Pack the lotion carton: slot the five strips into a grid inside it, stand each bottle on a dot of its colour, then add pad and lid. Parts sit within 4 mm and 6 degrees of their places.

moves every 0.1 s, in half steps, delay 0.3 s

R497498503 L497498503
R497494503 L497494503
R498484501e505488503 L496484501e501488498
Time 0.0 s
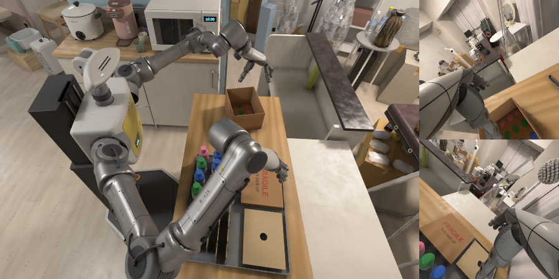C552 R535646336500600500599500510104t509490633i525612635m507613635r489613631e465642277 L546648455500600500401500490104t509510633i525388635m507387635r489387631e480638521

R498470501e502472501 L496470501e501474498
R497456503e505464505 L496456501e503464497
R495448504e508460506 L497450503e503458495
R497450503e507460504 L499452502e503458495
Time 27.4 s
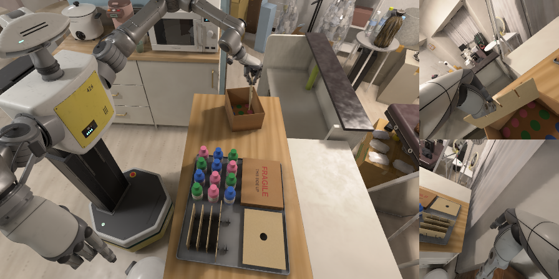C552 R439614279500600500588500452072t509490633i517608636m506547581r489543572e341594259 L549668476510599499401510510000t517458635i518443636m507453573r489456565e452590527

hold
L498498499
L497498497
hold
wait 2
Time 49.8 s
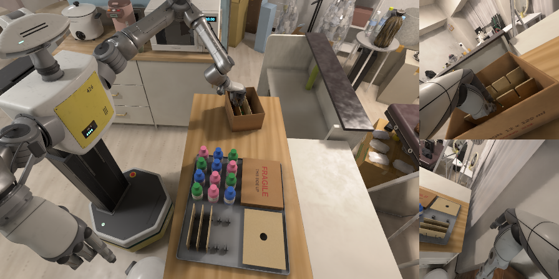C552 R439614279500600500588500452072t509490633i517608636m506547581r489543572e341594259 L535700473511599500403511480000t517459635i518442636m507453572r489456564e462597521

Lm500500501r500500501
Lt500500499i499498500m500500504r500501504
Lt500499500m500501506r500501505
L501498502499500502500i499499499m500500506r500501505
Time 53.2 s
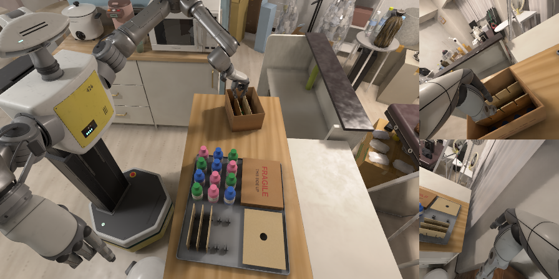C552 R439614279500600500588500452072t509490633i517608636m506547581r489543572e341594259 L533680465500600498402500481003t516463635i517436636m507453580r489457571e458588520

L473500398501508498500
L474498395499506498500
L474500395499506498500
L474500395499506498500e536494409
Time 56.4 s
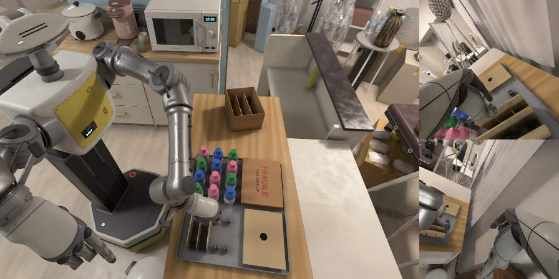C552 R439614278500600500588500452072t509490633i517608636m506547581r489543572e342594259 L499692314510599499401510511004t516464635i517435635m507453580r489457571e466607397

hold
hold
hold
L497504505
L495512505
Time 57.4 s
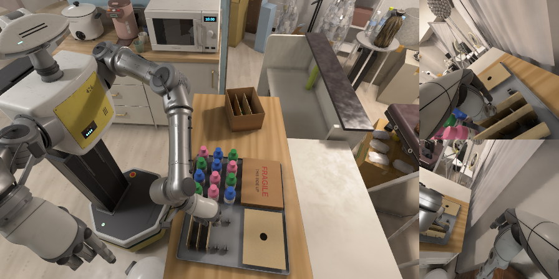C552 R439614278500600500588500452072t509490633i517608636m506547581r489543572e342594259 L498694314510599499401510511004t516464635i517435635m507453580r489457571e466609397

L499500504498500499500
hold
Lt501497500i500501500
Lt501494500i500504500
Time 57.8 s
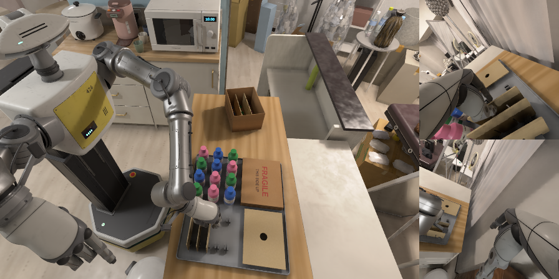C552 R439614278500600500588500452072t509490633i517608636m506547581r489543572e342594259 L498700315510599499401510511004t516464635i517435635m507453580r489457571e466612396

Lt501494500
Lt501494500i500505500
Lt501495500i500505500
Li501505500
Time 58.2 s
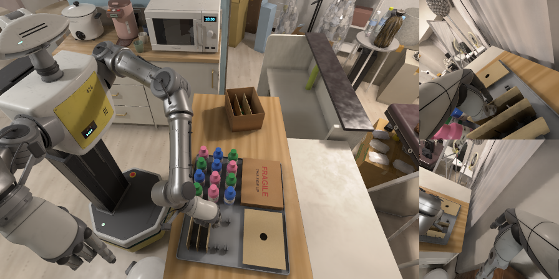C552 R439614278500600500588500452072t509490633i517608636m506547581r489543572e342594259 L498700315511599498401511511001t517462635i517436635m507453580r489457571e466612397

Lt500498499i500502499
L499498502t501495498i501505498m500500498r500500498
Lt501494498m500500496r500500497
Lt501493498i501506498r500500497
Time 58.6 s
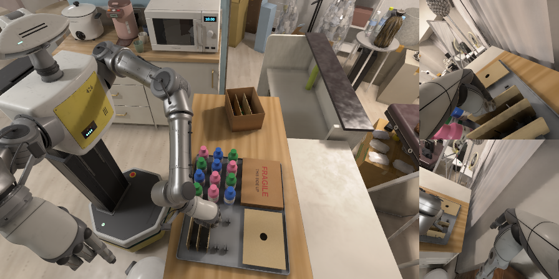C552 R439614278500600500588500452072t509490633i517608636m506547581r489543572e342594259 L498700315511599498401511511000t517457635i517440636m507453580r489457571e466612397

Lm500500497r500500497
L499496502m500500497r500499497
L499484502
L499466502
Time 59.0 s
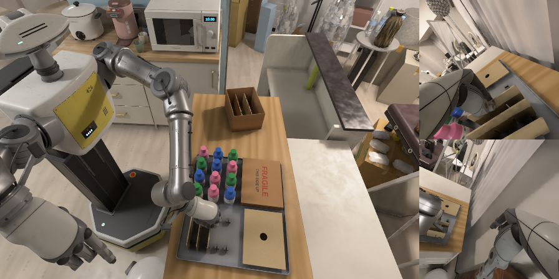C552 R439614278500600500588500452072t509490633i517608636m506547581r489543572e342594259 L498700315511599498401511511000t517456635i518440636m507453577r489457568e466612397

L499440502
L497416503
L497398505
L500394508
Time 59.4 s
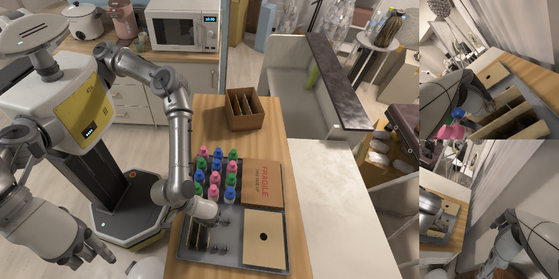C552 R439614278500600500588500452072t509490633i517608636m506547581r489543572e342594259 L498698315511599498401511511000t517456635i517441636m507453574r489456566e466609397

L506404529501496502500
L513422554501490502500
L520456577500480500500
L522484591500472500500
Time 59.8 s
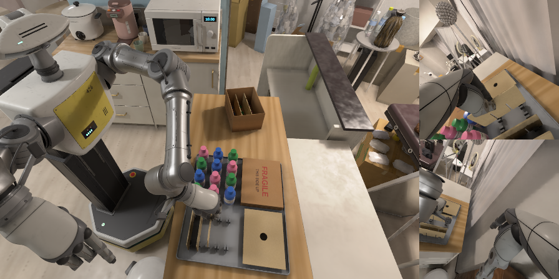C552 R439614278500600500588500452072t509490633i517608636m506547581r489543572e342594259 L498679315511599498401511511000t517456635i517441636m507453574r489456565e466597401

L525498601502470501500
L528500606502472501500e519480553
L529502608502472501500
L526502607502470501500
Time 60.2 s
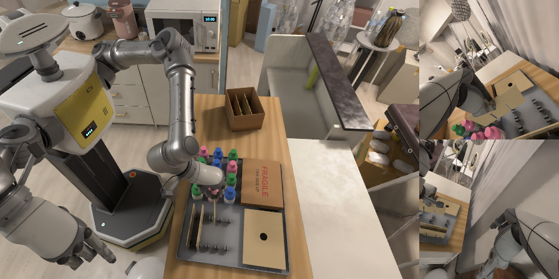C552 R439614278500600500588500452072t509490633i517608636m506547581r489543572e342594259 L502666330511599499401511498000t517456635i517441636m507453574r489456565e469587412

L526502607502470499500
L527502609502472499500
L527502609501472502500
L529502608501470502500
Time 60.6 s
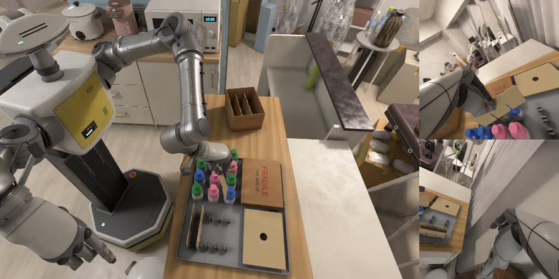C552 R439614278500600500588500452072t509490633i517608636m506547581r489543572e341594259 L509666353510599502403510477000t517456635i517441636m507453574r489456565e474582426

L529502608502470501500
L527502609502472501500
L527502609502470499500
L527502609502470499500
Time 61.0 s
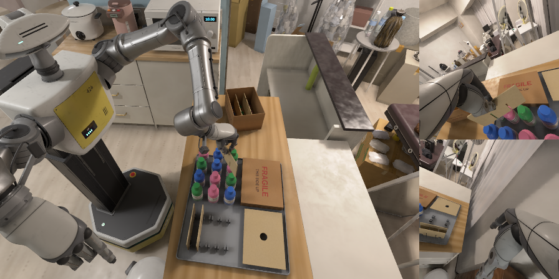C552 R439614278500600500588500452072t509490633i517608636m506547581r489543572e341594259 L515666375510599503410510457000t517456635i517441636m507453574r489456565e477580441

L529502608502472501500e502500558
L528502606501472502500
L526500607500472500500
L527500609502472499500
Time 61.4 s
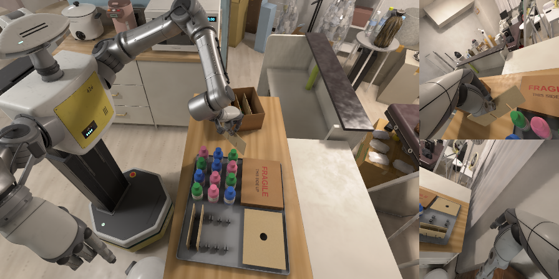C552 R439614278500600500588500452072t509490633i517608636m506547581r489543572e341594259 L522666398509599506422510439000t517456635i517441636m507453574r489456565e479580456

L526500607502472499500
L526502607502470499500
L528502606500472500500
L528500606500472500500e493510548
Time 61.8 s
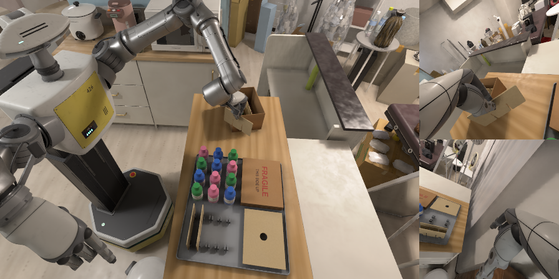C552 R439614278500600500588500452072t509490633i517608636m506547581r489543572e341594259 L528667421507600507436510424000t517456635i517441636m507453574r489456565e479580470

L526500607502472499500e493510541
L526500605502472499500e494512537
L524500599500474500500
L523498587500476500500
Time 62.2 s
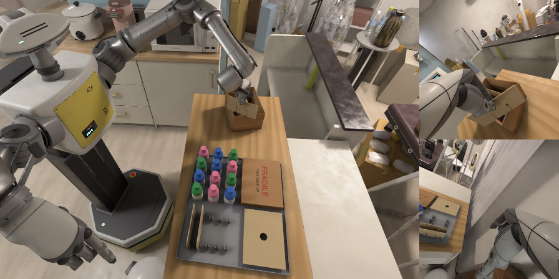C552 R439614278500600500588500452072t509490633i517608636m506547581r489543572e341594259 L535667444505600508454510412000t517456635i517441636m507453574r489456565e477582483

L516500564502484499500
L508500541502490499500
L502498520
hold
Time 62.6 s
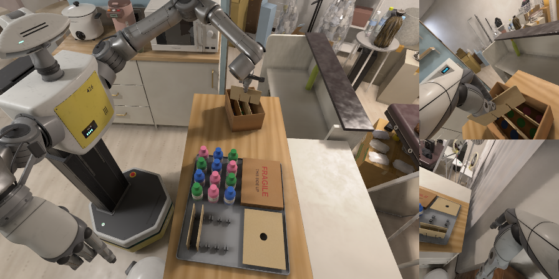C552 R439614279500600500588500452072t509490633i517608636m506547581r489543572e341594259 L541667465503600509473510404000t517456635i517441636m507453574r489456565e475585492

hold
hold
hold
hold
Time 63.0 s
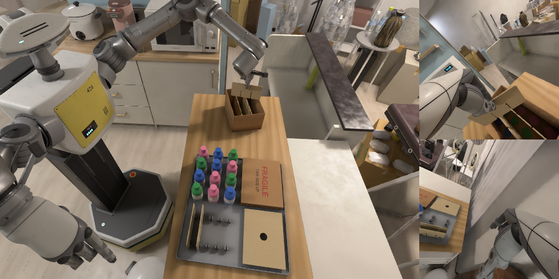C552 R439614279500600500588500452072t509490633i517608636m506547581r489543572e341594259 L542667471502599510477510403000t517456635i517441636m507453574r489456565e475586494

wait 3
L497512497500498500500
L496526493500496500500
L496530495500492500500
L498528499500486500500
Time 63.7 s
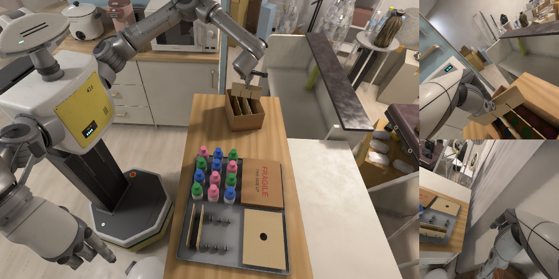C552 R439614279500600500588500452072t509490633i517608636m506547581r489543572e341594259 L542667471502599510477510403000t517456635i517441636m507453574r489456565e475585493

L498524501500476500500
L498518501500466500500
L498514501500464500500
L500512500500468500500
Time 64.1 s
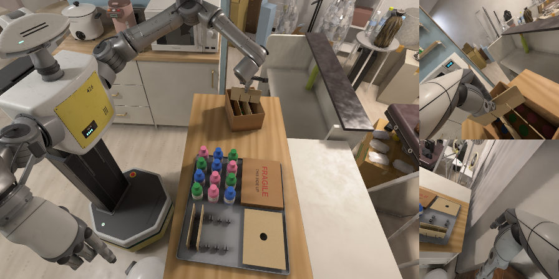C552 R439614278500600500588500452072t509490633i517608636m506547581r489543572e341594259 L542674469501599511483511402000t517456635i517441636m507453574r489456565e477589491

L500510500500476500500
L499506502500484500500
L497502503
hold
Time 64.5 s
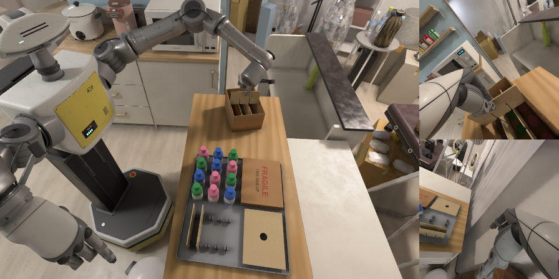C552 R439614278500600500588500452072t509490633i517608636m506547581r489543572e341594259 L542677469499599511509511401000t517456635i517441636m507453574r489456565e481595485

hold
hold
L499504502
L496510501
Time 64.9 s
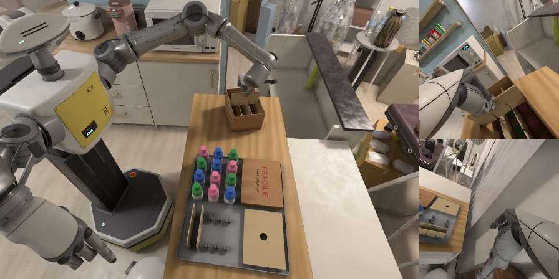C552 R439614279500600500588500452072t509490633i517608636m506547581r489543572e341594259 L542678469498599511516511402000t517456635i517441636m507453574r489456565e482596484

L496514501
L497516503
L497522503
L498528501
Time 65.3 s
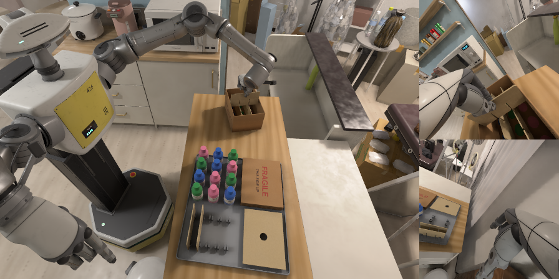C552 R439614278500600500588500452072t509490633i517608636m506547581r489543572e341594259 L541680469498599511515511402000t517456635i517441636m507453574r489456565e482597484

L498534501
L499538502
L499538502
L499538502
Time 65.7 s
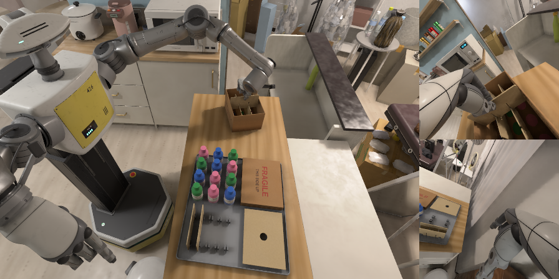C552 R439614279500600500588500452072t509490633i517608636m506547581r489543572e341594259 L541686469498599511515511402000t517456635i517441636m507453574r489456565e483600484

L497540503
L496540501
L498530501
L499518502t500496499i500505499m500500499r500500499
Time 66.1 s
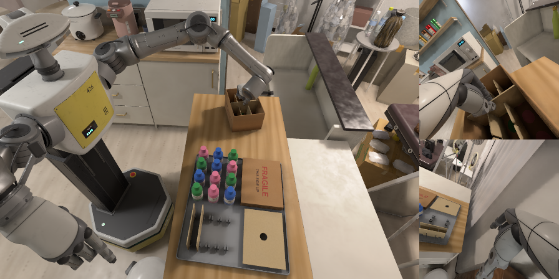C552 R439614278500600500588500452072t509490633i517608636m506547581r489543572e341594259 L541694469498599511516511402000t517456635i517441635m507453574r489456565e485605483

L499508502t500499500i500502500
Lt500501500i500499500m500500501r500500501
Lm500500501r500500501
Lt500501500
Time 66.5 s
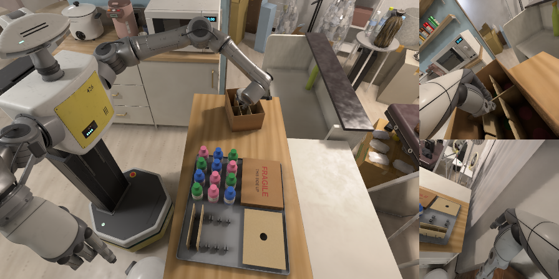C552 R439614278500600500588500452072t509490633i517608636m506547581r489543572e341594259 L541701469498599511516511402000t517456635i517440636m507453573r489456565e486609482

Lt500501500i500499500
Lt500503500i500496500
Lt499507500i499493500m500500502r500500501
Li499495500r500501503
